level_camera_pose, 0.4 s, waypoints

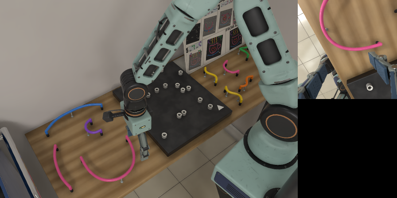R -42 813 523, 0 100 0, -44 0 90, 95. Base. Camera 1695, 0 75 67, 100 0 0
R490703381500600500456500590095 B500500500

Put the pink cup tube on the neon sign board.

R488705378500600499456500590085
